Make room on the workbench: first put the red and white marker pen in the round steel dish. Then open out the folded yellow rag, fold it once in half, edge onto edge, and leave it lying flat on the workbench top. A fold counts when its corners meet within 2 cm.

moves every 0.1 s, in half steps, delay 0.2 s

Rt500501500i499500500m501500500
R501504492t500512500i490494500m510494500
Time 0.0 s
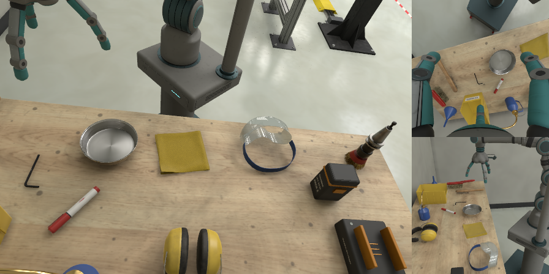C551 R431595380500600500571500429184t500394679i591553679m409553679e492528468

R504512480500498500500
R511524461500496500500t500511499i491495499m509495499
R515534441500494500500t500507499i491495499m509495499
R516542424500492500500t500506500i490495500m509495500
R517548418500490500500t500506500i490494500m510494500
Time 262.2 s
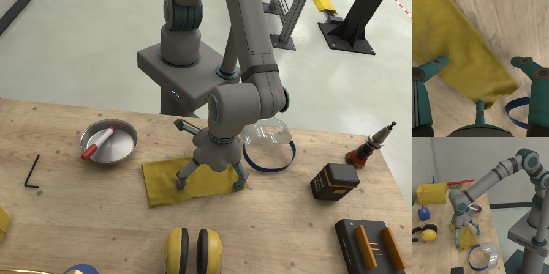C551 R527658346500599510582494557155t500410678i574543679m424543679e513542435

R506504505t500493499i502501499m492507498
R504504504t500491499i506503499m489509497
R504504504t500496500i503502500m493506498
R506504505t500495500i506503500m491507498
R506506505t500497500
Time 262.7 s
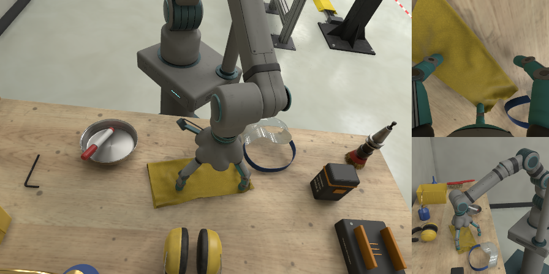C551 R528658347500599510583494556174t500400677i580546679m415549678e513542436

R504506504t500499500
Rt500500501m495506498
hold
Rt500500501m497505498
Rt500502501i497499501m500502500
Rt500507501i491495502m508496502
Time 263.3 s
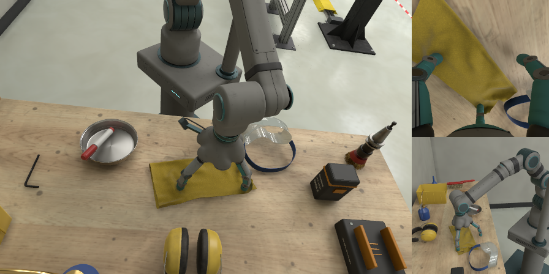C551 R529658347500600509583495556178t500400679i584548679m413550679e514542436

Rt500512502i485492503m514492504
R500498500500500500500t500513502i484491503m517491504
R500494502502500500500i491495502m512493503
R500490504504500498500t500503500i499499500m505497500
R500480502t500499499i504502499m498501499
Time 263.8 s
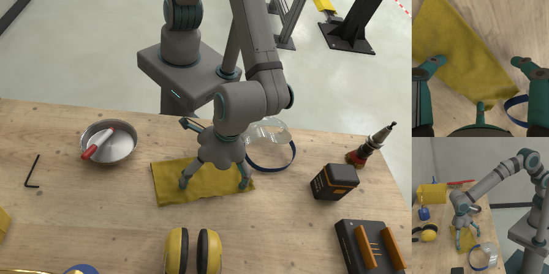C551 R529657347500600509583495556150t500412681i569540682m425543682e513541437

R500466500502500500500i505503498m496502498
R500446500t500489498i515509497m488507497
R500436500
R500458498t500491499i510506498
hold
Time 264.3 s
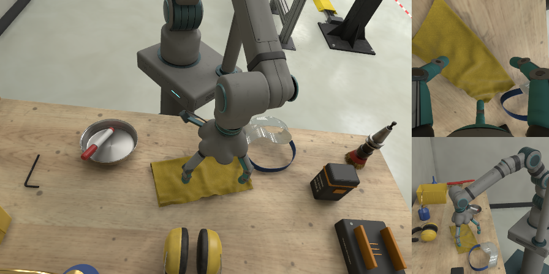C551 R529648348501599510583494556162t500408680i578545680m421545680e512539440

hold
R500498500t500501500
Rt500502500i499500500m501500500
R502490502498500500500
R504476504
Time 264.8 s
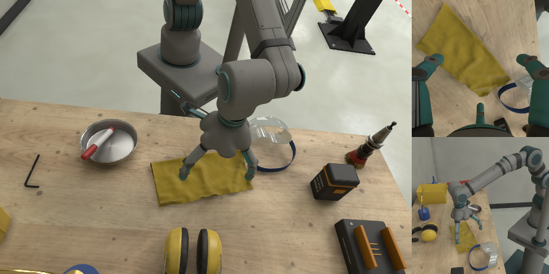C551 R529644348501599511583493556174t500402679i584549679m416548679e512539440

R509454507496500500500
R513434511494500500500
R515418513494500500500
R515408515492500501500
R515410515492500501500
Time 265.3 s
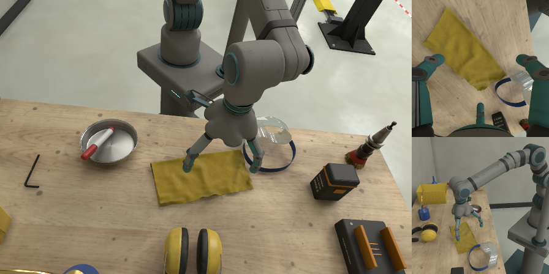C551 R531633349500600507583496556172t500404679i583548679m417548679e511535447

R515418513494500500500
R513436509496500500500
R509454507
R504478504500500500500
R502490500
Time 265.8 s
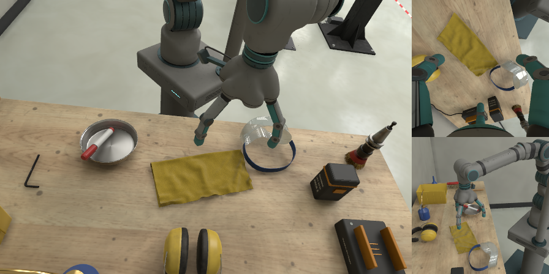C551 R535612352500600500583500556172t500404679i583548679m417548679e509531456

hold
hold
hold
hold
hold
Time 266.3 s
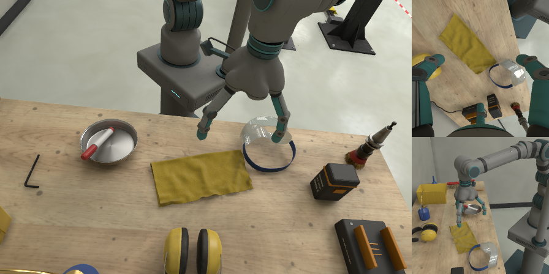C551 R536610353500600500583500556172t500404679i583548679m417548679e509531456

hold
hold
hold
hold
hold
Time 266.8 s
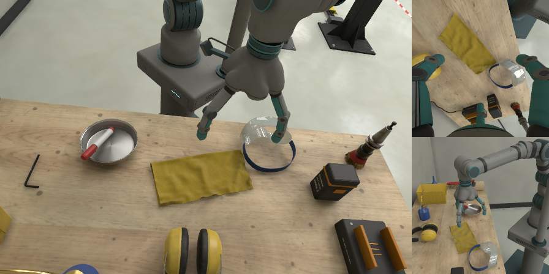C551 R536610353500600500583500556172t500404679i583548679m417548679e509531456

done
